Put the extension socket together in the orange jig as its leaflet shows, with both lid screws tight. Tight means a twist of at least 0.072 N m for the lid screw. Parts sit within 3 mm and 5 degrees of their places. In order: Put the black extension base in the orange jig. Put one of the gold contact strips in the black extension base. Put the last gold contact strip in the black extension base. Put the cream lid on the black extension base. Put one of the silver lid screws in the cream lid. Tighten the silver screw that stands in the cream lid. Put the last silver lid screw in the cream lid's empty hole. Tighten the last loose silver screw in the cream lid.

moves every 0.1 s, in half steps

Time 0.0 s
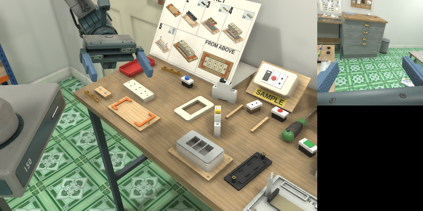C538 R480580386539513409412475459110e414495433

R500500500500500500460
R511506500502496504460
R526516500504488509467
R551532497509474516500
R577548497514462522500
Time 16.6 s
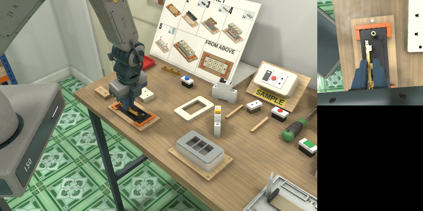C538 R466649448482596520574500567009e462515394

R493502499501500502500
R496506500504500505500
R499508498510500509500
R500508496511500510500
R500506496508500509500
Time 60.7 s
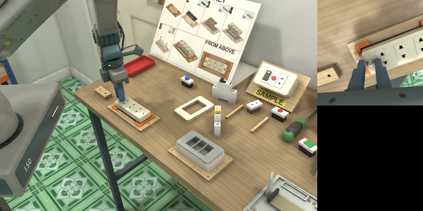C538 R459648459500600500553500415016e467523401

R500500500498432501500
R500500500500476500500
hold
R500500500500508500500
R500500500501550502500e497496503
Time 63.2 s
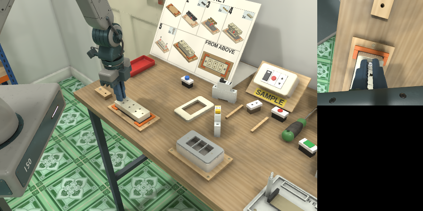C538 R459649459500600500556500583008e440507432

R498502501503618501500
R498502501503616501500
R499502503503616501500e481502521
R499502503503618501500
R498502501503618501500
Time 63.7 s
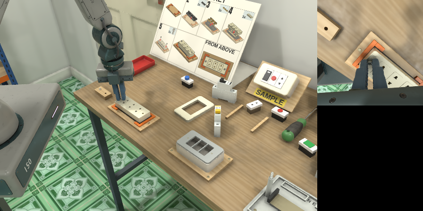C538 R459649459500600500599500485008e433507438

R498502501501616502500
R498504501501608502500
R498502501501568502500
Re501502502
R498502501500502500500
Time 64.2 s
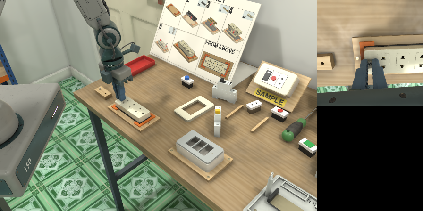C538 R459649459500600500571500429008e428508443

hold
hold
R500500500500500500500
hold
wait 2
R500502500500452500514
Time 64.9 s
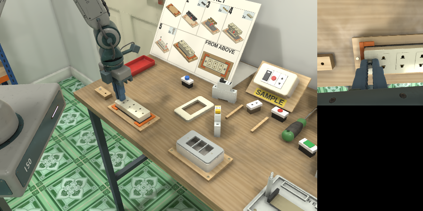C538 R459649459501600500570499429008e428508443

R500502500498408501509
R498502501497394499500
R498500501499396498500
R499500498500396500500
R501500497500396500500
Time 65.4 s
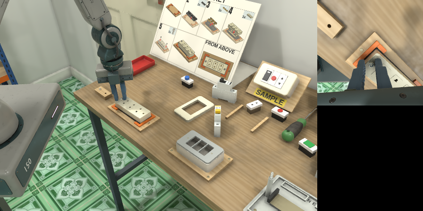C538 R459649459500600500599500514017e434507438

R502500499499396498500
R500500500499396498500
R500500500497396499500e527502473
R499498498497396499500
R502498499498396501500
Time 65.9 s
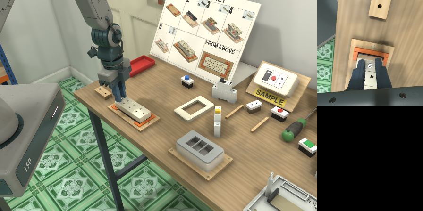C538 R459649459500600500542500591017e440507431

R500500500500396500500
R500504500500396500500
R499504498497398499500
R502504499497398499500
R502504499500404500484
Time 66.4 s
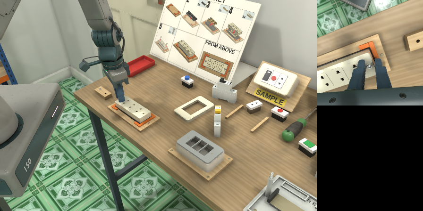C538 R458649459500600500447500585016e447509424

R504504498500440500500
hold
hold
R501504502502500499500
hold
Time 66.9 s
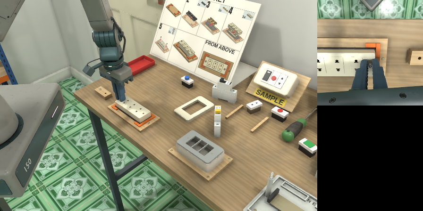C538 R459649458500600500426500567008e449509422

hold
R501506502500552500500
R501508502503602501500
R501508502503620501500
R503508501503622501500
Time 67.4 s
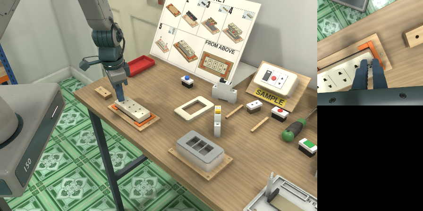C538 R458649459499600500474500597008e445508427

R503508501502624499500
R502508499502624499500
R502508499503624501500e481502526
R501508497503624501500e483504525
R501508497500624500500e478504529
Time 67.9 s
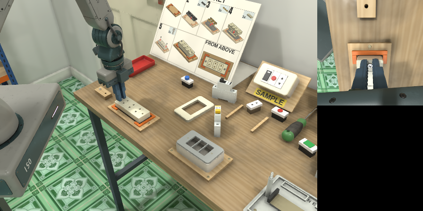C538 R459649459500600501576500565008e438507434

R498508496500620500500e479504531
R498508496503608501500e481504528
R498508496501594502500e483506525
R497508497500582500500e485506522
R497508497500572500500e486506519
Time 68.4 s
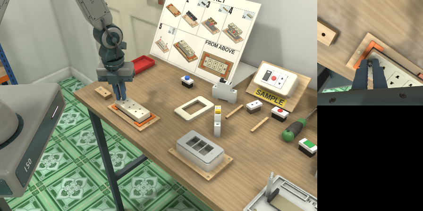C538 R459649459500600500598500480008e432507439

R497504497500562500500
R497502497500552500500
R497502499500532500500
hold
hold
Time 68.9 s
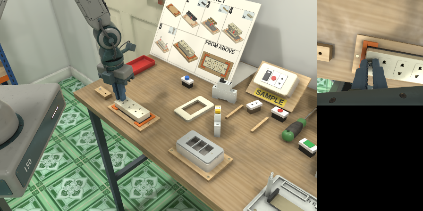C538 R459649459501600500585499447008e429508442

R500502500500504500514
R500502500500504500512
R498502501
hold
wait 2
R500498500
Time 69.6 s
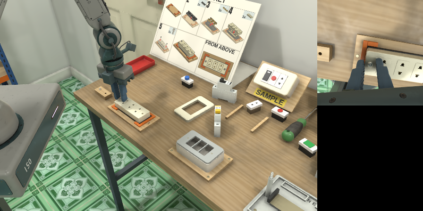C538 R459649459500600500585499447020e429508442

R498492501500500500500
R497484503500486500500
R492478508500468500500
R485480515500444500500
R479484522500420500500
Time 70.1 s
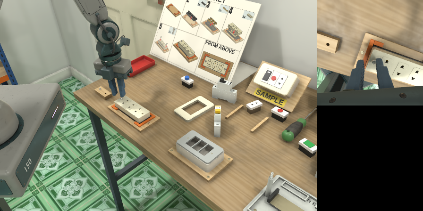C538 R457645461500600500595500469020e427505440

R474492526499406498500
R472498530499402498500
R470500531500400500500
R472500532500400500500
R472500532499400498500e509502496
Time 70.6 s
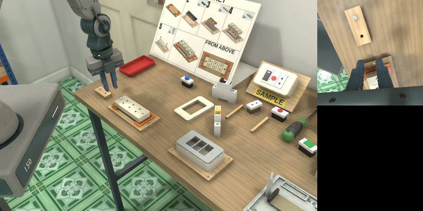C538 R449644468500600500582500558020e427504439

R470500531499400498500
R470498531498400501500
R470500531498400501500
R472502530499400498500
R472506530499402498500
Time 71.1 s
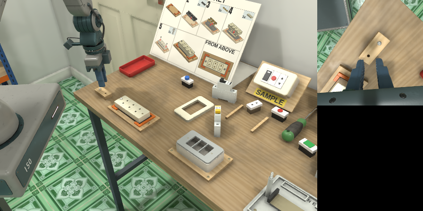C538 R441644477500600500499500600020e429505439

R474512526500406500500
R479516522500412500500
R485516515500432500500
R490512511500456500500
R495506504500480500500
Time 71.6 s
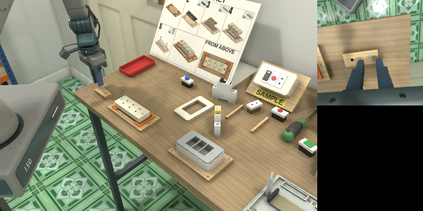C538 R436648482500600500434499575020e434509441

hold
R500500500500500500500
R502500499
hold
hold
hold
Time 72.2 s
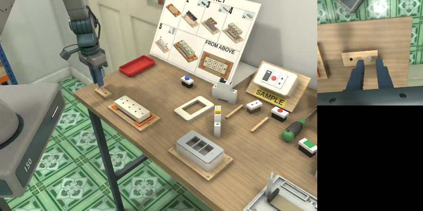C538 R436648482500600500432499574020e434510441

R499504498
R499510498
R499516498
R501520497
R499520498
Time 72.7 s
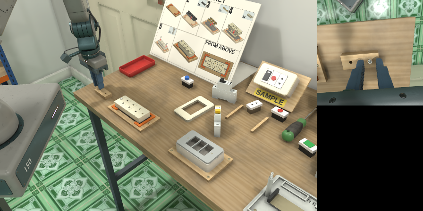C538 R436651482500600500433499574020e434512443

R500516500
R500510500
R500506500
hold
hold
hold
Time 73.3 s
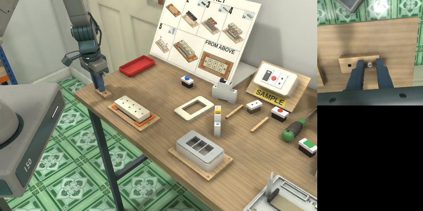C538 R436654482500600500433500574020e434513445

R499498498500500500480
hold
hold
hold
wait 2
R500496500
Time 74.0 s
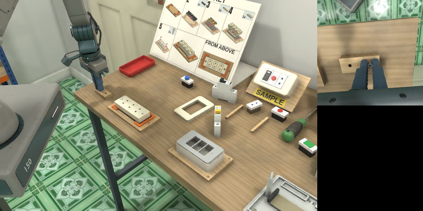C538 R436653482500600500433500574008e434513445

R500492500
R500484500
R502478499500498500500e507488482
R503474497500492500500e509486474
R506472493500484500500e509484470
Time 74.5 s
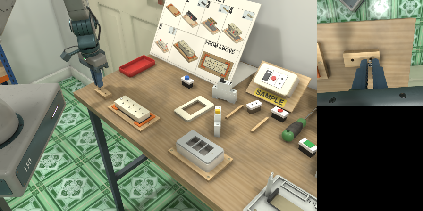C538 R436648481500600500429500571008e435510441

R514472483500460500500
R527472471497436499500
R536482458497418499500
R541490454499406498500
R544496450500402500500
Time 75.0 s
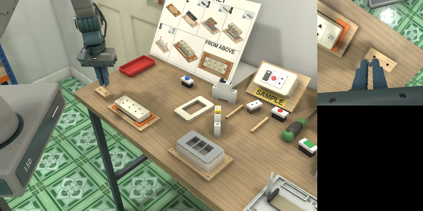C538 R445643472500600500400500508008e443507427

R545498448497402499500
R546500450497402499500
R544500450497402499500
R546500450497402499500e544518424
R546500450497402499500
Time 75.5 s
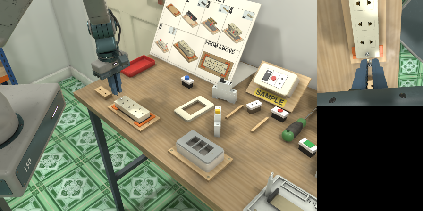C538 R458642459500600499434500425008e456511408

R548500449498402501500
R546500450498402501500
R546498450500402500500
R546498450499402498500
R544500450497404499500
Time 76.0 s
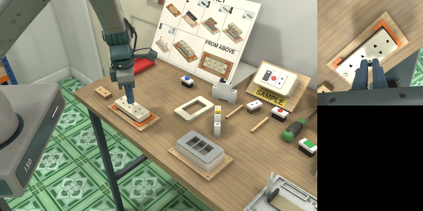C538 R470642445500600500521500402008e463517387

R543500453498408501500e516528427
R535504461498424501500e513528440
R525508472500446500500
R511510486500470500500
R505508496500488500500
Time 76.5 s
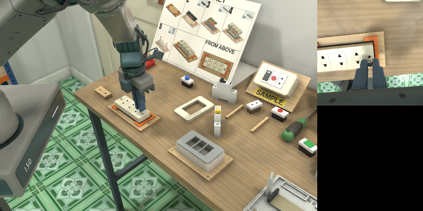C538 R477644437500600500567500426008e466523374

hold
hold
hold
R501502502
R502504506
R503504507
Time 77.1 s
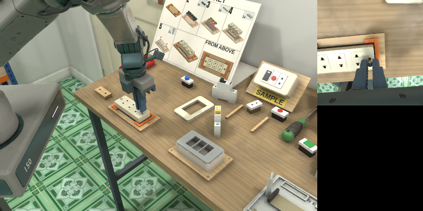C538 R478644438500600500567500426008e467524375

R504506505
R503510501
R500512500
R500510500
R500500500
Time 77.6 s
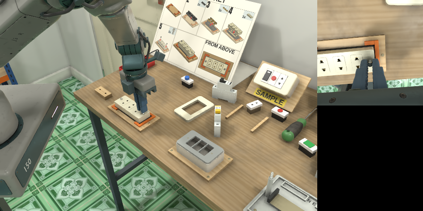C538 R478646439500600500567500426008e468525376

hold
hold
hold
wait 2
R498496501
R498492501
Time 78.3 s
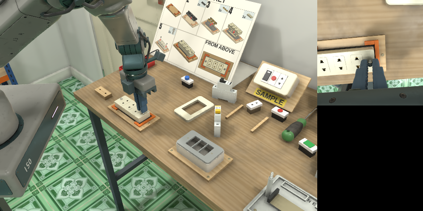C538 R478645439500600500567500426008e468524376

R497490497
R496492495
hold
hold
hold
R502500499
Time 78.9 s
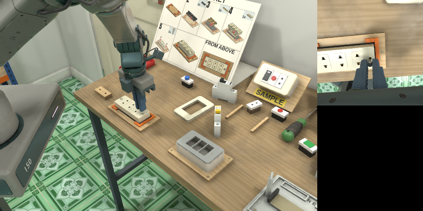C538 R478644438500600500567500426008e467523375

R503504501
R503508503
R503510503
R500512500
R500512500
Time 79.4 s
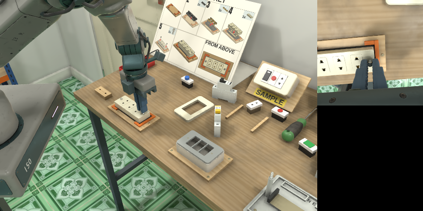C538 R478646439500600500567500426008e468524376

R500500500
hold
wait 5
R498502501
hold
R500504500
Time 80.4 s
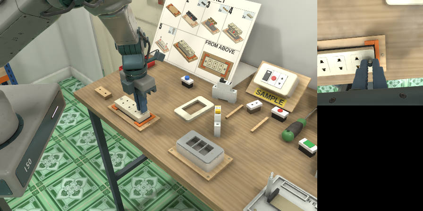C538 R478646439500600500567500426008e468524376

hold
hold
R498500501
R498502501
R500504500
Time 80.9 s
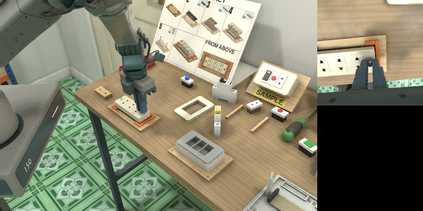C538 R478646439500600500567500426008e468525376

hold
R500506500
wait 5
R500504500
R502504499
hold
R501504497
R499504498
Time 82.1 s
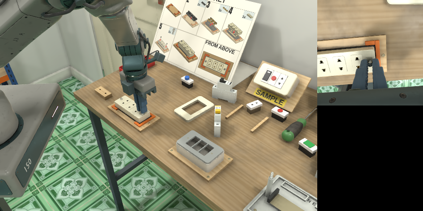C538 R478646439500600500567500426008e468525376

hold
R497504499
hold
R498504501
R499504503
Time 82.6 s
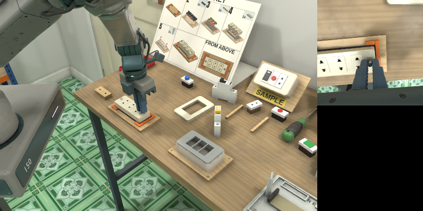C538 R478646439500600500567500426008e468525376

hold
R502504504
R503504503
R503504501
R502504499
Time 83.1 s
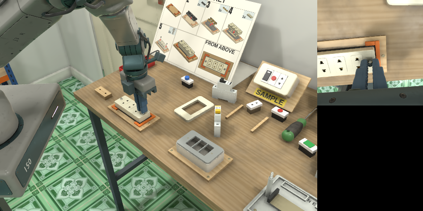C538 R478646439500600500567500426008e468525376

R503504497
hold
R500504496
R499504494
R499504492
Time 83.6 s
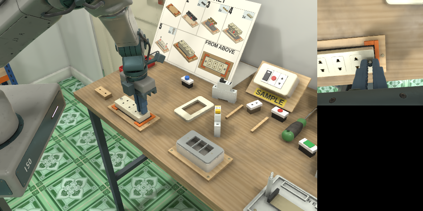C538 R478647438500600500567500426008e468525376

R497502499
hold
R498502501
R500504500
R500504500
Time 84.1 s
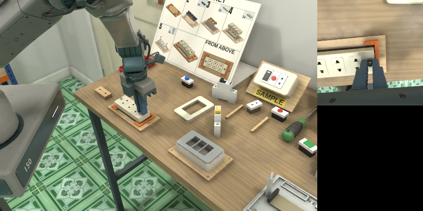C538 R478647438500600500567500426008e468525376

R500504500
R500504500
R500504500
R500506500
hold
hold
hold
R498504501
hold
R500500500
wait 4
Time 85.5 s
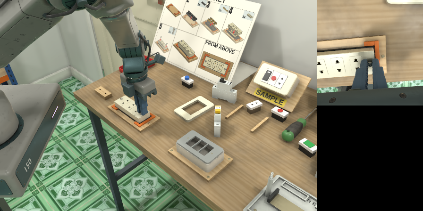C538 R478648438500600500567500426008e469526377

R500500500500508500500
R500500500500550500500
R500500500502594499500
R500500500502614499500
R500500500502616499500
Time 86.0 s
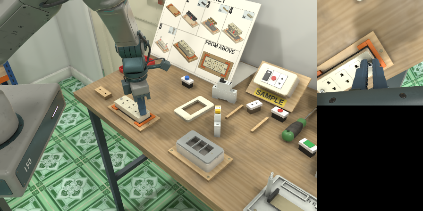C538 R478648438500600500514500401008e467521381

R500500500502616499500e487478530
R500500500502618499500
R500500500503618501500
R500500500503618501500
R500500500502618499500
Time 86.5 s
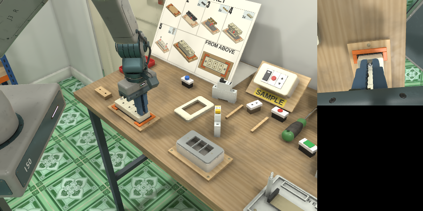C538 R478648438500600500417500443008e462515391

R500500500502616499500
R498500501502616499500
R498500501500618500500
R498500501501618502500
R499500503503618501500
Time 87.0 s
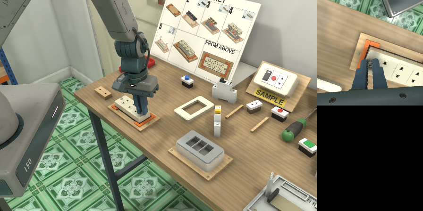C538 R478648438500600500413500549008e456510403

R499500503502618499500
R499500503502616499500
R499500503503616501500
R499500503503616501500
R499500503503618501500
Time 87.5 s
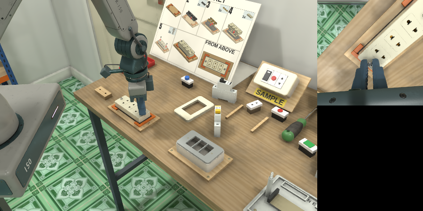C538 R478648438500600499506501600008e451508415

R499500503503618501500e487498525
R499500503504616498500
R499500503504616498500
R499500503503616501500
R499500503503616501500
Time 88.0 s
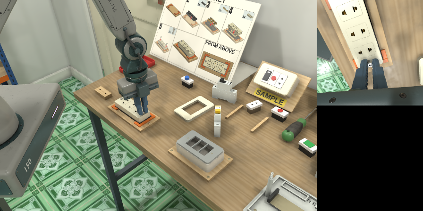C538 R478648438500600500592500538008e446507423

R499502503503618501500
R499502503503618501500
R499502503503616501500e486504528
R499502503503608501500
R499502503501568502500
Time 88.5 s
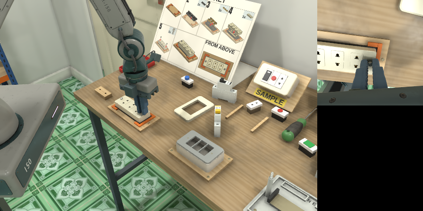C538 R479648438500600500576500435008e441508432

hold
R498502501500502500500
hold
hold
R499502503501448502514
